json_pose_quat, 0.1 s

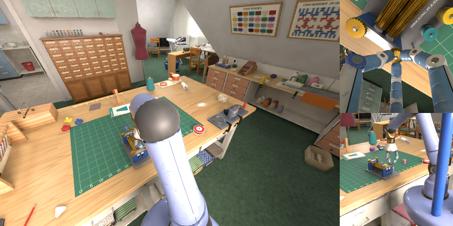R 488 -13 114, 0 0 -100, 24 -97 0, 13, tips 0 -12 144, 12 8 145, -14 8 145. Camera 14 105 689, 69 -42 -60, -52 -85 0
{"arm": {"position": [0.488, -0.013, 0.114], "rotation": [0.000, -0.992, -0.123, -0.002], "gripper": 0.013, "thumb": [0.000, -0.012, 0.144], "index": [0.012, 0.008, 0.145], "middle": [-0.014, 0.008, 0.145]}}

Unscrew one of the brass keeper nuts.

{"arm": {"position": [0.488, -0.013, 0.110], "rotation": [0.000, -0.992, -0.122, -0.001], "gripper": 0.027, "thumb": [0.000, -0.025, 0.146], "index": [0.021, 0.013, 0.147], "middle": [-0.022, 0.013, 0.146]}}
